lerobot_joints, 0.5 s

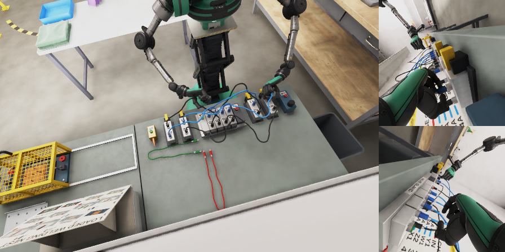R joints 1 51 -29 95 -22 31 -19, 492 -196 118, 96 23 -17, -23 97 7, 10, tips 17 29 106, 18 65 107, 6 43 74, -10 40 66, -21 39 59. L joints 34 54 -66 82 -9 26 -17, 541 179 79, 91 -24 -34, 26 97 0, 7, tips 17 -30 106, 18 -62 108, 7 -43 74, -10 -40 66, -21 -39 60. Torso joints 373. Base. Camera 1037 -351 992, -46 3 -89, 25 96 -9
{"right_j1.pos": 1.3, "right_j2.pos": 51.1, "right_j3.pos": -28.6, "right_j4.pos": 94.6, "right_j5.pos": -21.9, "right_j6.pos": 30.7, "right_j7.pos": -18.7, "right_grip.pos": 10, "right_thumb_x.pos": 17.1, "right_thumb_y.pos": 29.1, "right_thumb_z.pos": 106.0, "right_index_x.pos": 17.9, "right_index_y.pos": 64.7, "right_index_z.pos": 107.4, "right_middle_x.pos": 6.2, "right_middle_y.pos": 43.3, "right_middle_z.pos": 74.3, "right_ring_x.pos": -9.7, "right_ring_y.pos": 39.9, "right_ring_z.pos": 66.0, "right_little_x.pos": -21.4, "right_little_y.pos": 38.8, "right_little_z.pos": 59.4, "left_j1.pos": 34.5, "left_j2.pos": 53.7, "left_j3.pos": -65.8, "left_j4.pos": 82.3, "left_j5.pos": -9.4, "left_j6.pos": 25.8, "left_j7.pos": -17.3, "left_grip.pos": 7, "left_thumb_x.pos": 17.5, "left_thumb_y.pos": -30.4, "left_thumb_z.pos": 106.0, "left_index_x.pos": 18.2, "left_index_y.pos": -61.7, "left_index_z.pos": 107.9, "left_middle_x.pos": 6.6, "left_middle_y.pos": -43.1, "left_middle_z.pos": 74.3, "left_ring_x.pos": -9.8, "left_ring_y.pos": -40.0, "left_ring_z.pos": 66.2, "left_little_x.pos": -21.3, "left_little_y.pos": -38.7, "left_little_z.pos": 59.7, "t1.pos": 373.4, "forward.pos": 0.0, "left.pos": 0.0, "turn_left.pos": 0.0}

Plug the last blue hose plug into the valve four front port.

{"right_j1.pos": 1.3, "right_j2.pos": 51.1, "right_j3.pos": -28.5, "right_j4.pos": 94.6, "right_j5.pos": -21.9, "right_j6.pos": 30.7, "right_j7.pos": -18.7, "right_grip.pos": 10, "right_thumb_x.pos": 17.0, "right_thumb_y.pos": 29.1, "right_thumb_z.pos": 106.0, "right_index_x.pos": 17.8, "right_index_y.pos": 64.6, "right_index_z.pos": 107.4, "right_middle_x.pos": 6.2, "right_middle_y.pos": 43.6, "right_middle_z.pos": 74.2, "right_ring_x.pos": -9.8, "right_ring_y.pos": 40.3, "right_ring_z.pos": 65.7, "right_little_x.pos": -21.3, "right_little_y.pos": 38.7, "right_little_z.pos": 58.8, "left_j1.pos": 34.5, "left_j2.pos": 53.7, "left_j3.pos": -65.8, "left_j4.pos": 82.3, "left_j5.pos": -9.4, "left_j6.pos": 25.7, "left_j7.pos": -17.3, "left_grip.pos": 2, "left_thumb_x.pos": 17.4, "left_thumb_y.pos": -34.5, "left_thumb_z.pos": 105.3, "left_index_x.pos": 18.1, "left_index_y.pos": -59.0, "left_index_z.pos": 106.9, "left_middle_x.pos": 6.6, "left_middle_y.pos": -43.1, "left_middle_z.pos": 74.4, "left_ring_x.pos": -9.9, "left_ring_y.pos": -40.0, "left_ring_z.pos": 66.0, "left_little_x.pos": -21.2, "left_little_y.pos": -38.7, "left_little_z.pos": 59.8, "t1.pos": 373.4, "forward.pos": -0.1, "left.pos": -0.2, "turn_left.pos": 0.0}
